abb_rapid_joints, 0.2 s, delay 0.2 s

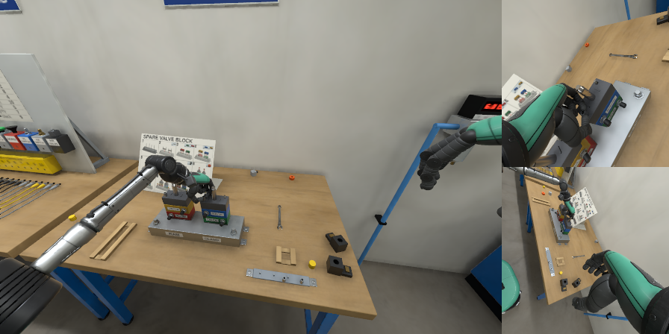R joints 96 113 -50 132 122 -84 -2, 269 -330 445, -1 0 -100, 87 50 -1, 62, tips 15 8 124, 21 85 125, 4 85 125, -13 85 122, -28 88 109. L joints 59 25 -47 71 61 -66 -15, 621 103 161, -1 0 -100, -72 69 0, 0, tips 16 -36 106, 19 -59 108, 6 -43 66, -9 -40 58, -21 -39 53. Torso joints 322. Base. Camera 115 -10 602, 85 -10 -52, -11 -99 1
T_ROB_R: MoveAbsJ [95.7,112.8,-50.1,131.8,122.4,-84.3,-2.2], vmax, fine, tool0;
T_ROB_R: g_MoveTo 61.7;
T_ROB_R: Set_thumb [14.8,8.3,124.5];
T_ROB_R: Set_index [21.4,85.0,125.4];
T_ROB_R: Set_middle [4.0,85.1,125.2];
T_ROB_R: Set_ring [-12.5,85.5,121.7];
T_ROB_R: Set_little [-27.9,87.7,109.4];
T_ROB_L: MoveAbsJ [58.7,25.2,-46.5,70.9,60.7,-66.2,-15.0], vmax, fine, tool0;
T_ROB_L: g_MoveTo 0.1;
T_ROB_L: Set_thumb [16.0,-35.9,106.1];
T_ROB_L: Set_index [18.7,-58.6,107.8];
T_ROB_L: Set_middle [6.3,-43.5,65.7];
T_ROB_L: Set_ring [-9.3,-40.0,58.1];
T_ROB_L: Set_little [-21.1,-39.3,52.9];
Set_torso [322.0];
Set_base [0.0,0.0,0.0];

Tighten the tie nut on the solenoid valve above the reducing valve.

T_ROB_R: MoveAbsJ [95.6,112.7,-50.1,131.7,122.4,-84.3,-2.2], vmax, fine, tool0;
T_ROB_R: g_MoveTo 62.1;
T_ROB_R: Set_thumb [14.7,8.4,124.5];
T_ROB_R: Set_index [21.4,85.3,125.4];
T_ROB_R: Set_middle [4.0,85.3,125.2];
T_ROB_R: Set_ring [-12.5,85.6,121.7];
T_ROB_L: MoveAbsJ [54.6,20.3,-47.1,80.7,23.8,-79.5,43.2], vmax, fine, tool0;
T_ROB_L: g_MoveTo 6.7;
T_ROB_L: Set_thumb [16.0,-30.9,106.6];
T_ROB_L: Set_index [18.4,-64.5,107.7];
T_ROB_L: Set_middle [6.4,-43.6,68.2];
T_ROB_L: Set_ring [-9.3,-40.1,60.3];
T_ROB_L: Set_little [-21.1,-39.3,54.5];
Set_base [0.0,0.1,0.0];
